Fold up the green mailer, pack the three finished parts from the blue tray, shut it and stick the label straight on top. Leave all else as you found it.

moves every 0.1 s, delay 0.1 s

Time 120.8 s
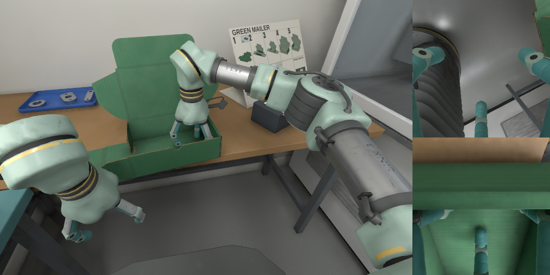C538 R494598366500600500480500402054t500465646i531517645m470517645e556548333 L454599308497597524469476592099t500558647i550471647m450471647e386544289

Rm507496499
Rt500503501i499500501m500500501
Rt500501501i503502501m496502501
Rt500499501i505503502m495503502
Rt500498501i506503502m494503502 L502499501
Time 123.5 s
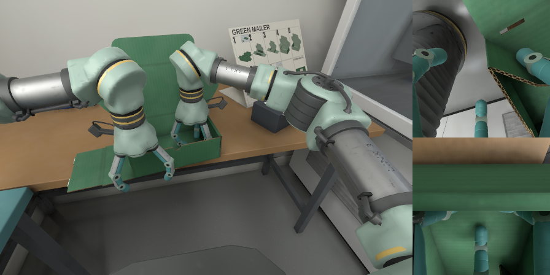C538 R494598366500600501480501402044t500467645i525514644m475514644e556548333 L468593331500600500468500595091t500554647i546474647m454474647e405539302

L503496510m519511497
L503496510t500482496i478512494m521512494
L503496510t500493499i492504498m508504498
L503497509t500493499i493504498m507504498
L503497508t500496500i497502500m504502500
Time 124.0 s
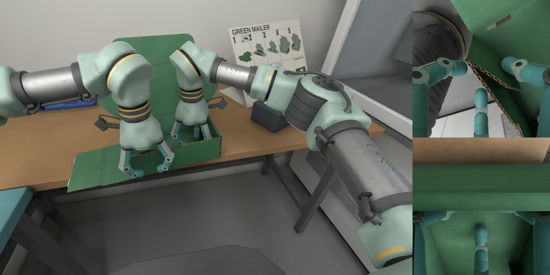C538 R494598366500600501480501402044t500467645i525514644m475514644e556548333 L469591335500600500469500595042t500535644i522487642m478487642e407538303

Lt500476493i480512491m520512491
Lt500476493i481512491m519511491
Lt500479493i483510491m517510491
Lt500487496i490506496m510506496
L500499499t500486496i491506497
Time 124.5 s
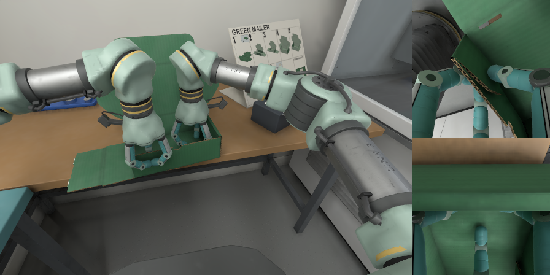C538 R494598366500600501480501402044t500467645i525514644m475514644e556548333 L470591337500600501468499595006t500517641i507495637m494495636e408537304

L500499499t500485494i490507496m510507496
L500498499t500483494i489507496m511508496
L500498499t500503502i506498505m494498505
L500497499t500539505i500501501m499501502
L499492499t500537504i495504497m505504497
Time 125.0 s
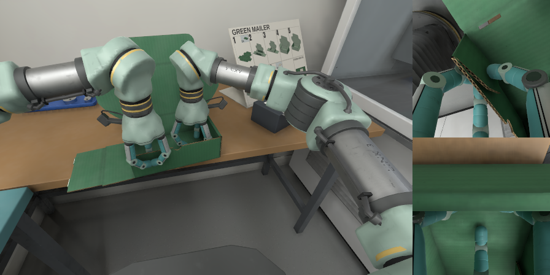C538 R494598366500600501480501402044t500467645i525514644m475514644e556548333 L470590337500600501469499595005t500517645i506495641m494495641e408537303

L500482500t500534501i497502498m502502498
L496468500500497499500t500517497i513493504m491495505
L490454498500492498500t500500497i520489505
L477456493499482495500t500489499i524487505
L462470485499471492500t500486500
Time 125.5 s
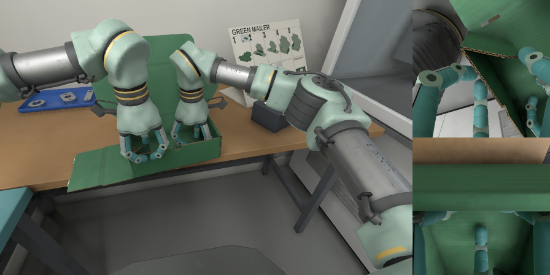C538 R494598366500600501480501402044t500468645i525514644m475514644e556548333 L467579337501600501464500593047t500556647i519489645m486491646e406530300

L449488480499462489500t500489500i514492501m478488501
L443498478499457488500i509495500
L442506478498456487500t500500499i508495500m479489500
L442513479497456485500t500504500i506496500m488493499
L443524480496457483500t500504500
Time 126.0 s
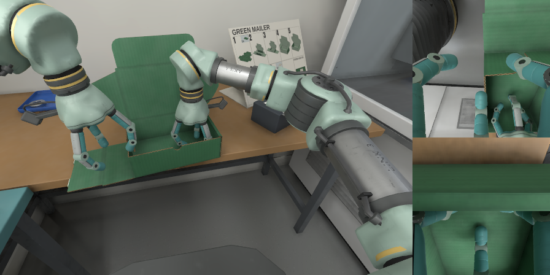C538 R494598366500600501480501402044t500467645i525514644m475514644e556548333 L447575329517598504421511560069t500544646i537478647m464479647e382539283

L445536483495458480500
L453541486495464481500
L464537490495471484500i501500500
L477525494497481489500
L489513497498490494500
